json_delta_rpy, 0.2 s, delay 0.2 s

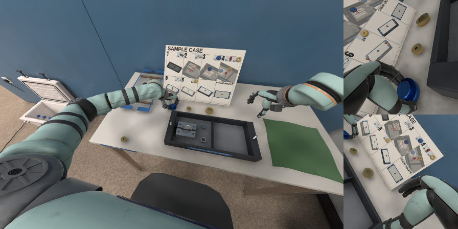R 491 -233 1024, 0 0 -100, 94 33 0, 62, tips 13 2 105, 18 76 105, 4 76 105. L 556 138 866, -1 0 -100, -82 58 1, 46, tips 13 -10 104, 18 -69 105, 3 -68 105. Base. Head 14 49. Camera 114 19 1399, 57 16 -81, 24 -97 -2

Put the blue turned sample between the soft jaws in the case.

{"right": {"grip": 0.77}, "left": {"position": {"x": 0.0, "y": 0.1, "z": -0.6}, "grip": 0.69, "middle": {"middle_x": 0.0, "middle_y": -1.5, "middle_z": 0.0}}}
